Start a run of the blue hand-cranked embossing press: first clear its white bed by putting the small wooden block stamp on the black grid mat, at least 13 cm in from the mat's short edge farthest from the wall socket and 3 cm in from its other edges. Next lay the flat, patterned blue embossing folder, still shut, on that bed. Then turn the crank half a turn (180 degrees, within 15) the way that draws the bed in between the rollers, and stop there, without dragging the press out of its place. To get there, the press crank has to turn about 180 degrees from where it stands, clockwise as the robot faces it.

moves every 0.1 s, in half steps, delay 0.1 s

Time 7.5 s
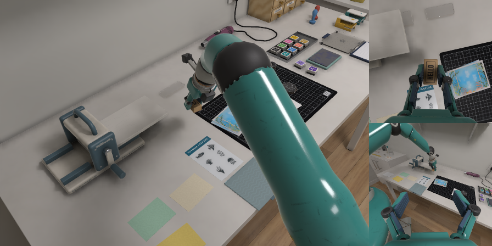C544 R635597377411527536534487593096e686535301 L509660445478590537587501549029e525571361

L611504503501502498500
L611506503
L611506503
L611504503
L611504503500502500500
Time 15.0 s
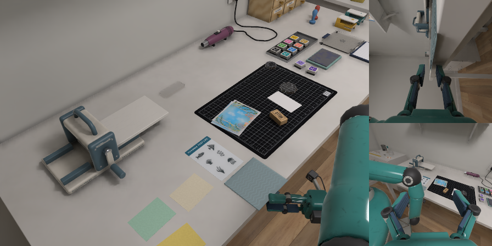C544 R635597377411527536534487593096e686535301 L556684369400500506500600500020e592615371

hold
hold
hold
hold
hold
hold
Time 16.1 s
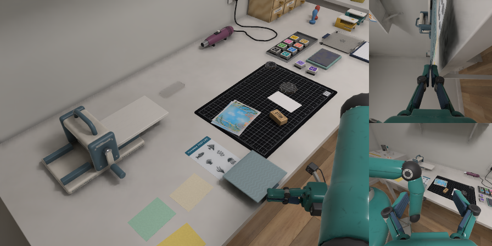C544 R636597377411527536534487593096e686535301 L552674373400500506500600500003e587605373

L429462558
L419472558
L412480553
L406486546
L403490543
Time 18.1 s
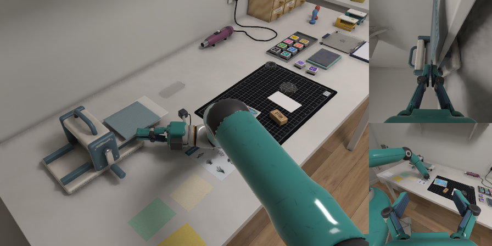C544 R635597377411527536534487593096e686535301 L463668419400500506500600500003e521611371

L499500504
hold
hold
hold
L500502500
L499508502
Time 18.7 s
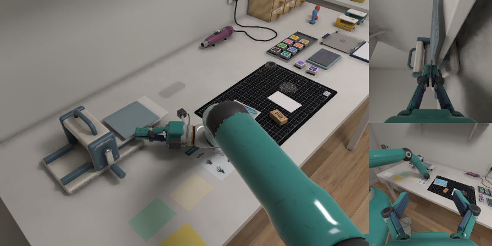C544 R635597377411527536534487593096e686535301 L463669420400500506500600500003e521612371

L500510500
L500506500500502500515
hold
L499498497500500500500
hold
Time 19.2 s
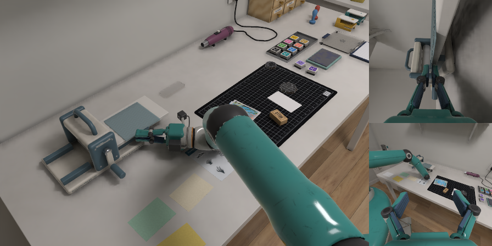C544 R635597377411527536534487593096e686535301 L463671420400500507500600500014e521614371

L501498498
L511496494
L524492488
L529486492
L529480499
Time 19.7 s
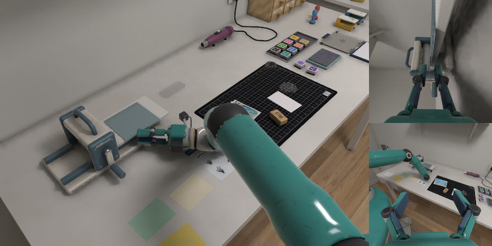C544 R635597377411527536534487593096e686535301 L466671419400500507500600500018e523612372

L522478504
L516478509
L503484510
L494490510
L487496510
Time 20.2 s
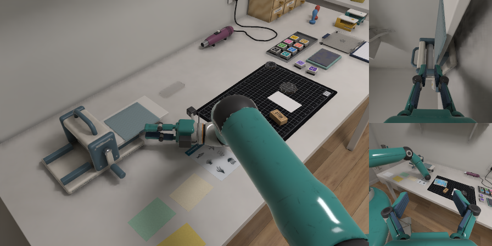C544 R635597377411527536534487593096e686535301 L470667421400500507500600500018e525609373

L487496512
L488498513
L492496510
L497488501
L501478496
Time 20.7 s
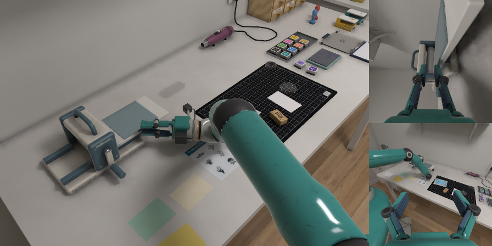C544 R635597377411527536534487593096e686535301 L467666423400500506500600500018e524611373

L503480497
hold
hold
hold
L513494484498502499500
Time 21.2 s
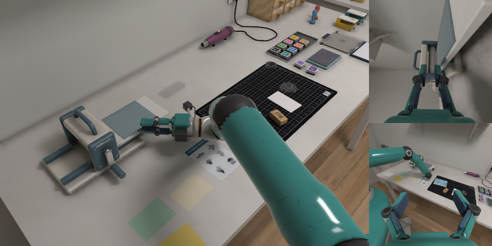C544 R635597377411527536534487593096e686535301 L468664423400500507500600500018e524609373

L523494470496504499522
L520494471490512494500
L510496476483518489500
L499496480480522485500
L493498484479526483500
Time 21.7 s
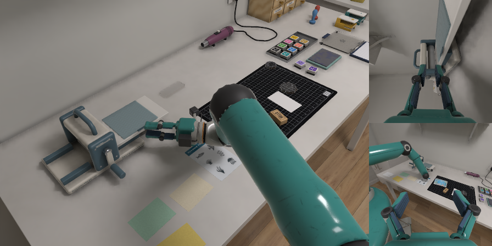C544 R635597377411527536534487593096e686535301 L472664417402507517505599490031e521596369

L491498486479526483500
L491498486479526483500
L491498486481528484500
L489498485481528482500
L488498482481528484500
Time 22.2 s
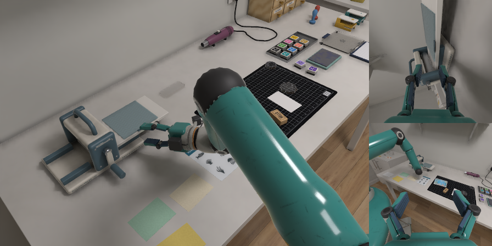C544 R635597377411527536534487593096e686535301 L469664413412527538515594469040e512582359

L488498482481528484500
L488498482482530486500
L489498480482530486500
L489498478481530488500
L487498480480530490500
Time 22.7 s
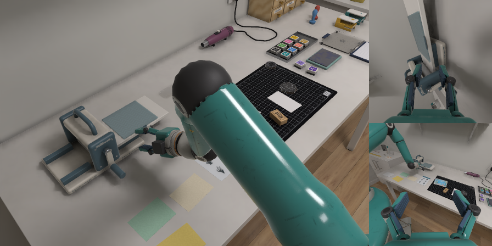C544 R635597377411527536534487593096e686535301 L466664408429546553516584448040e504571346

L487498480480530492500
L487498478478532496500
L487496478479532498500
L487496480479530498500
L487496480478530500500
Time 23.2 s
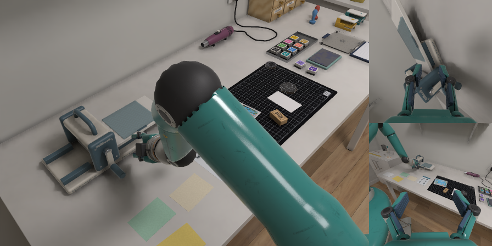C544 R635597377411527536534487593096e686535301 L463665403449561561502571430040e500564335

L489498480478530502500
L489498480477530504500
L489496480477530504500
L489496480477528504500
L488496482476528506500
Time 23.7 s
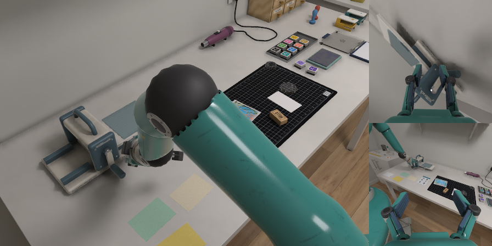C544 R635597377411527536534487593096e686535301 L460665397464573558479554419040e499561328

L490498483475528507500
L490498483477526508500
L490498483477526510500
L488496482475526509500
L490496483473526509500
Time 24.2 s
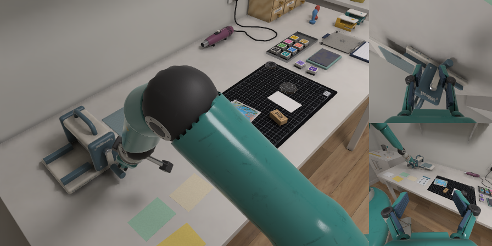C544 R635597377411527536534487593096e686535301 L457665393472583549454533418040e499561327

L490496483475526509500
L490498483475524509500
L490498483475522509500
L491496486477520508500
L492496488482516508500
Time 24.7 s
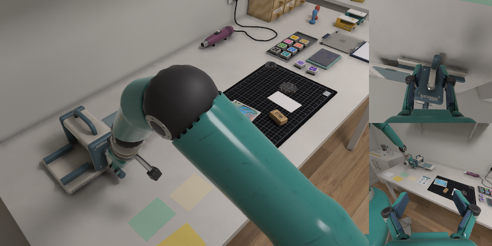C544 R635597377411527536534487593096e686535301 L454665388474591534434509425040e499561328

L495496491487510506500
L498496495492506503500
L499498497
hold
L500498500498500499500
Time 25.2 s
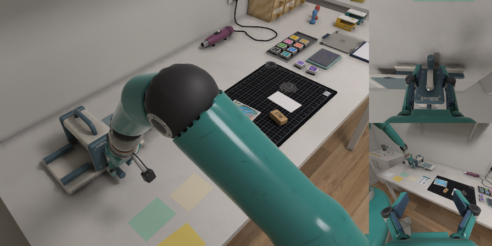C544 R635597377411527536534487593096e686535301 L453665386473592528428500430040e499561328

hold
L501496498500500500500
hold
hold
L494514504500500500496
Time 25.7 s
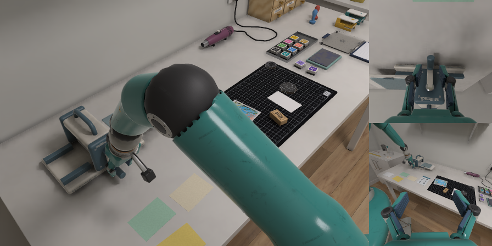C544 R635597377411527536534487593096e686535301 L453665386474592527428500430040e499561328

L489532511500500500492
L486546514
L485546516
L488538513
L493524508
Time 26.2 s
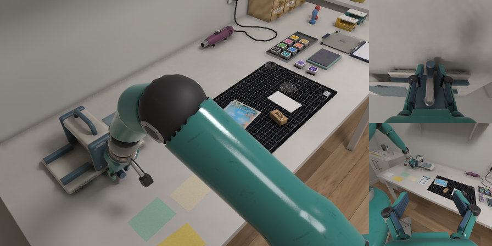C544 R635597377411527536534487593096e686535301 L450675390474593527428500430032e495570334

L497510503
hold
hold
L500496500500500500479
hold
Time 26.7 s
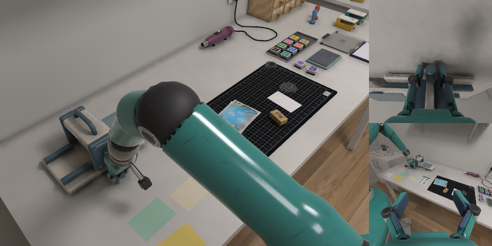C544 R635597377411527536534487593096e686535301 L449678390474593527428500430032e494572334

hold
hold
hold
hold
L499496497
L494496493
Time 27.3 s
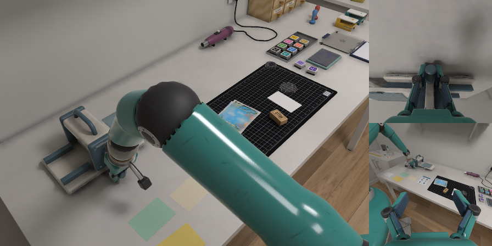C544 R635597377411527536534487593096e686535301 L449678390474593527428500430019e494572334

L486494486
L480492479
L477486476
L476480475
L476472475
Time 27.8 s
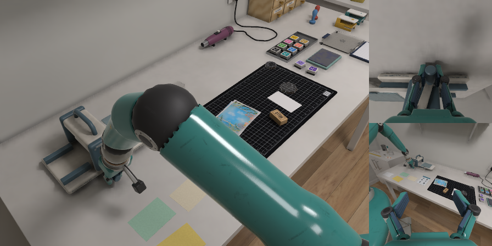C544 R635597377411527536534487593096e686535301 L445677386474593526428499430020e493571332

L476466475
L477462476
L480456479
L483450483
L488446487
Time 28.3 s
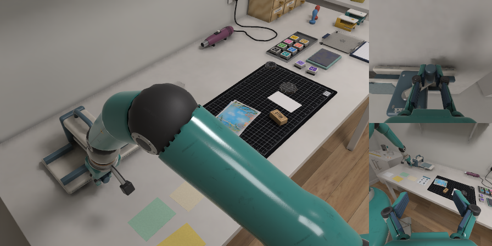C544 R635597377411527536534487593096e686535301 L440669381474593527428500430020e494567327

L495444491
L501442498
L507444503
L514448508
L518452514
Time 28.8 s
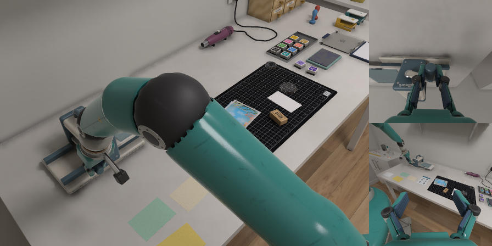C544 R635597377411527536534487593096e686535301 L440656381473593526429499430020e497560324

L523456518
L527462519
L530472523
L532478523
L533484526
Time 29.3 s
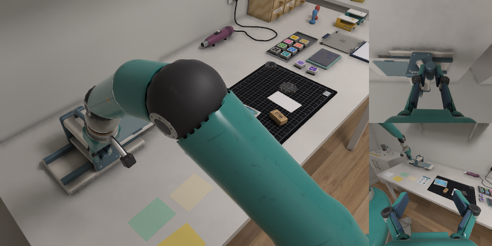C544 R635597377411527536534487593096e686535301 L445648386472592526429499430020e502556324

L530492523
L528498522
L525502519
hold
hold
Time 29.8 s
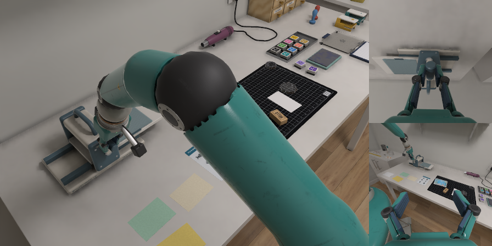C544 R635597377411527536534487593096e686535301 L450646390472592527429499430020e503555326

L507504503
hold
L507504503501502498520
L506504500
L505502498501502496540
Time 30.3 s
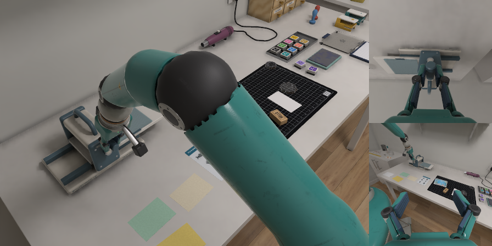C544 R635597377411527536534487593096e686535301 L450646390472592527429499430021e504555326

L507488494
L509468488501500498540
L520450476500500500540
L534440464500500500540
L545442453500500500528
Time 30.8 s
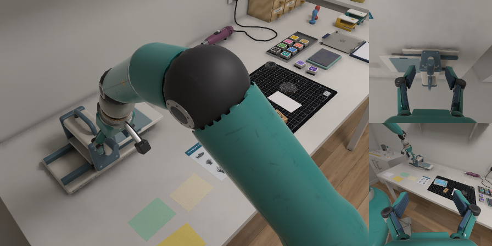C544 R635597377411527536534487593096e686535301 L455638385473592528428500430082e508548319

L549450448
L545460453
L535468462
L524478473
L516484483
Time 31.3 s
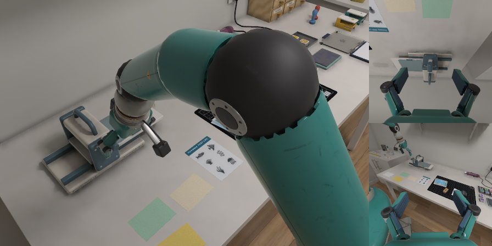C544 R635597377411527536534487593096e686535301 L465628374473592528428500430096e518539307

L507490492
hold
L500498500
hold
hold
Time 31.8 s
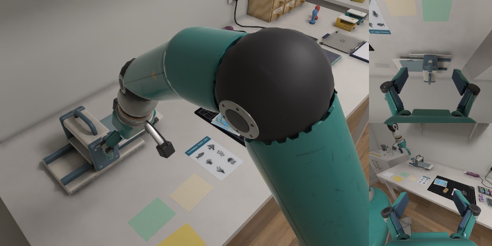C544 R635597377411527536534487593096e686535301 L466627373473592528428500430096e519539306

hold
hold
hold
hold
hold
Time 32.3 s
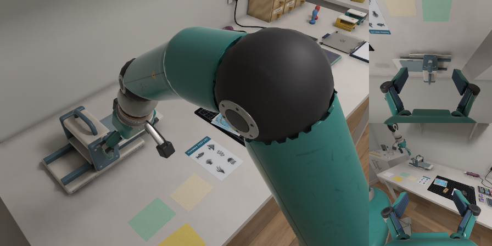C544 R635597377411527536534487593096e686535301 L466627373473592528428500430096e518539306

hold
hold
hold
hold
hold
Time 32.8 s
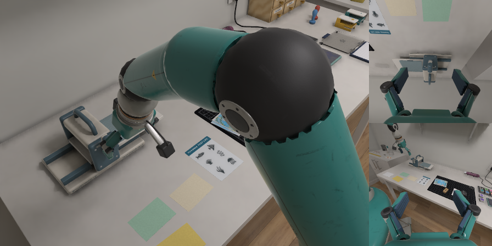C544 R635597377411527536534487593096e686535301 L466627373473592528428500430096e518539306

done
